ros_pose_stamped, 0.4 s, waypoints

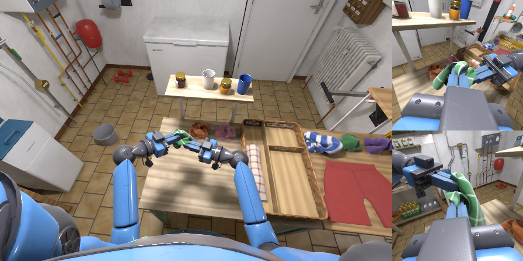R 477 85 288, 30 95 -13, 95 -30 0, 6. L 494 127 318, 65 -68 -34, -72 -69 0, 6. Base. Head 6 54. Camera 103 7 918, 58 6 -81, 10 -99 0
right_pose: {position: {x: 0.4775, y: 0.0846, z: 0.2879}, orientation: {x: -0.607, y: -0.444, z: -0.532, w: 0.390}}
right_gripper: {position: 0.0057}
left_pose: {position: {x: 0.4937, y: 0.1270, z: 0.3180}, orientation: {x: 0.751, y: -0.321, z: 0.530, w: 0.226}}
left_gripper: {position: 0.0061}
base: {forward: 0.0000, left: 0.0000, turn_left: 0.000}
head: {pan: 0.100, tilt: 0.946}

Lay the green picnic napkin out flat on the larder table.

right_pose: {position: {x: 0.4770, y: 0.0763, z: 0.3064}, orientation: {x: -0.656, y: -0.497, z: -0.451, w: 0.343}}
right_gripper: {position: 0.0031}
left_pose: {position: {x: 0.4862, y: 0.1490, z: 0.2918}, orientation: {x: 0.732, y: -0.366, z: 0.513, w: 0.259}}
left_gripper: {position: 0.0022}
base: {forward: -0.0001, left: 0.0000, turn_left: 0.000}
